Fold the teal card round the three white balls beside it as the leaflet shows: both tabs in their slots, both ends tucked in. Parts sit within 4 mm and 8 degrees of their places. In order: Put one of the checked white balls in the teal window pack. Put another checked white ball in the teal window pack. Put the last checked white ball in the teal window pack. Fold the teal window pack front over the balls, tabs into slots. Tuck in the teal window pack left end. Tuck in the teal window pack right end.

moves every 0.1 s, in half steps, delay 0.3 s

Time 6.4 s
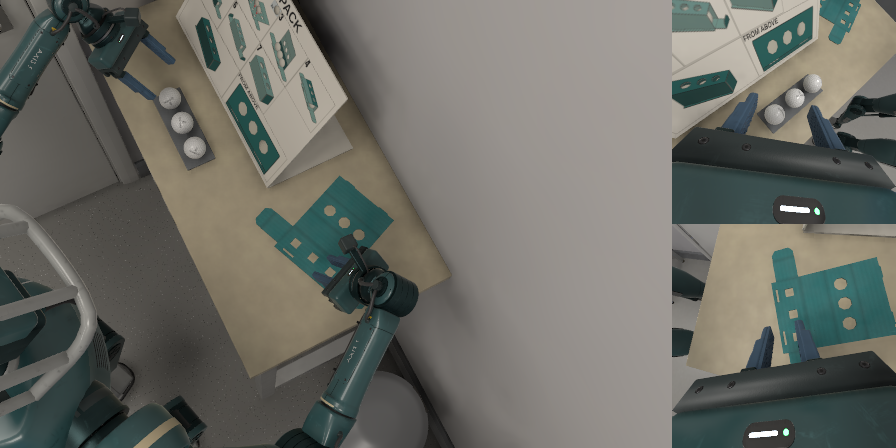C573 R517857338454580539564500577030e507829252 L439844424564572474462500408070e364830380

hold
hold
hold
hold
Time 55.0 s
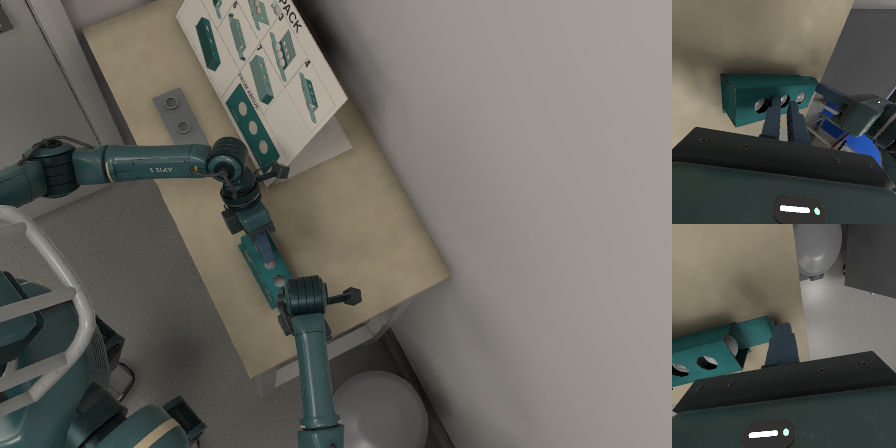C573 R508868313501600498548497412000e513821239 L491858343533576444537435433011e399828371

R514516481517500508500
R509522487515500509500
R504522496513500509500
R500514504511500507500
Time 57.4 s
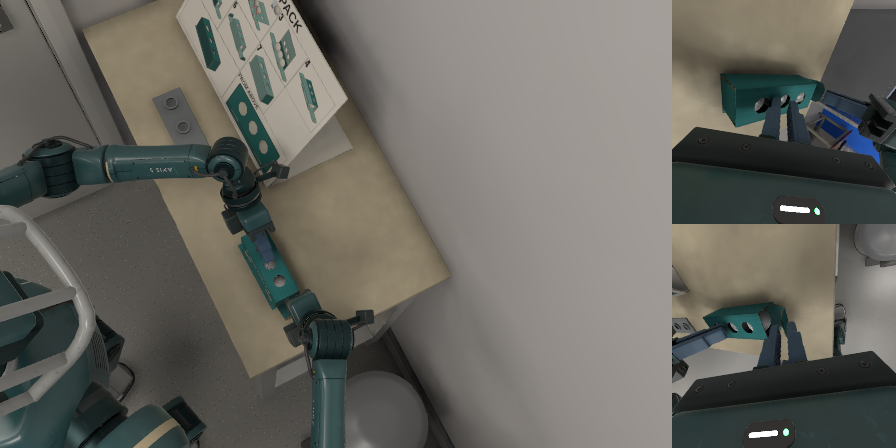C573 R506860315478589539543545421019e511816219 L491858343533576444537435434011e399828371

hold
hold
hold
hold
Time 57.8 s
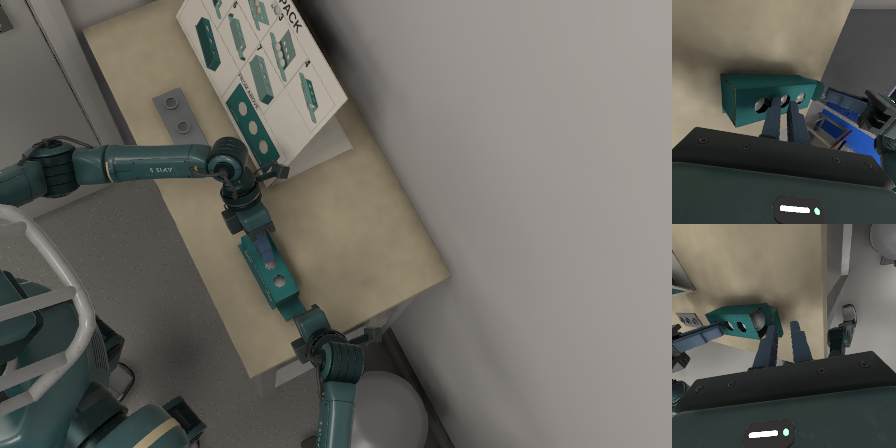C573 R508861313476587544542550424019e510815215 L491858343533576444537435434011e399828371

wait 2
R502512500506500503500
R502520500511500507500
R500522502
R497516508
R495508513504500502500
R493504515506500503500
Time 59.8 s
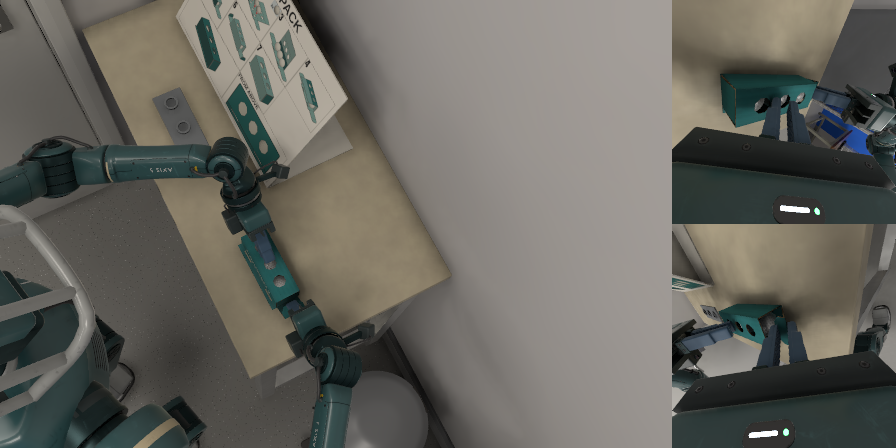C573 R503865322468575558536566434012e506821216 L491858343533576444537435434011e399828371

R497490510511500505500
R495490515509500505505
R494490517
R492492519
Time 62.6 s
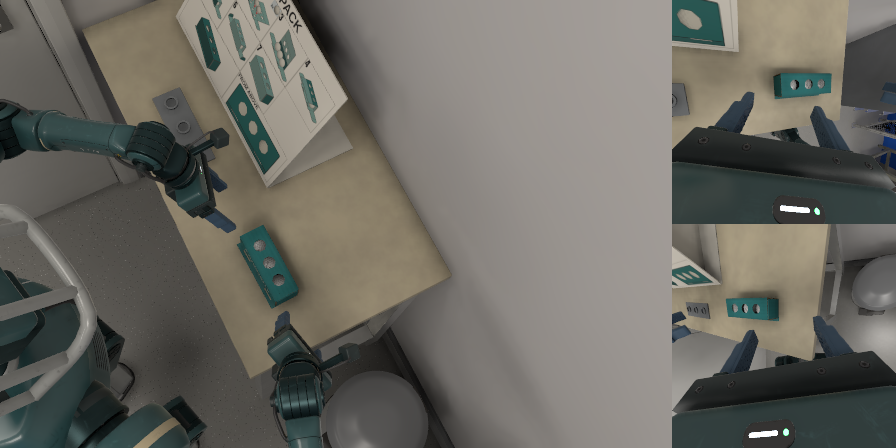C573 R506841303507584554565537434079e510789198 L473839361550585484522470407080e378822385

hold
hold
hold
hold
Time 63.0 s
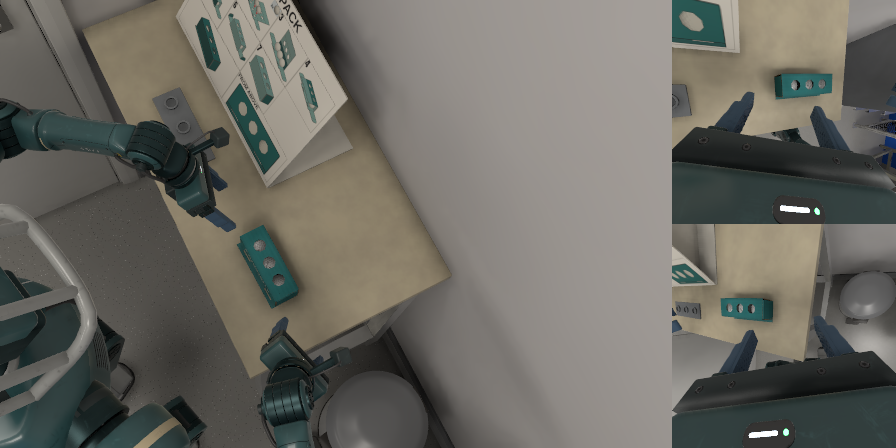C573 R506840302511584554568533434079e511788198 L473839361550585484522470407080e378822385

hold
hold
hold
hold
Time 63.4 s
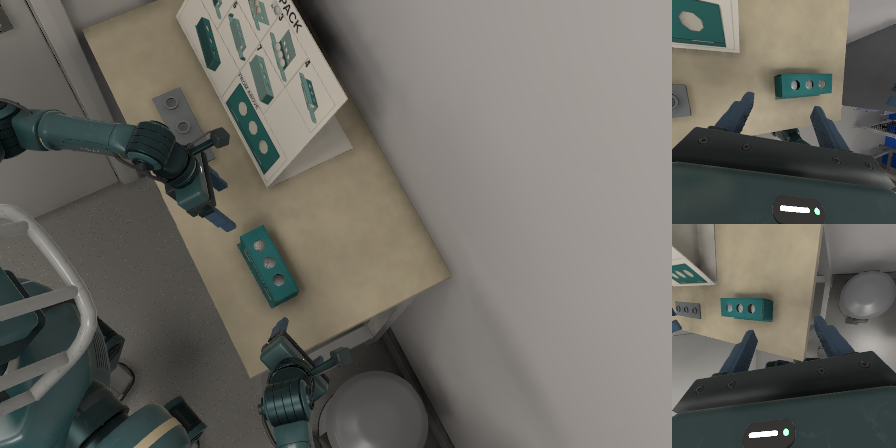C573 R506840302511584554568533434079e511788198 L473839361550585484522470407080e378822385

hold
hold
hold
hold
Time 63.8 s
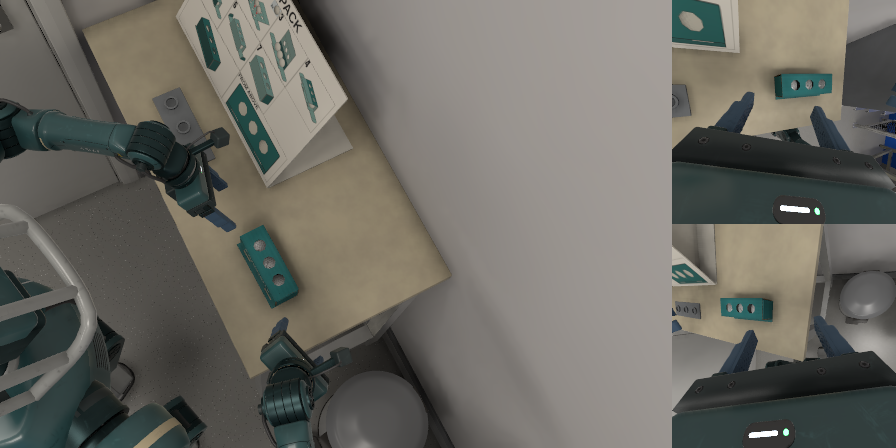C573 R506840302511584554568533434079e511788198 L473839361550585484522470407080e378822385

done
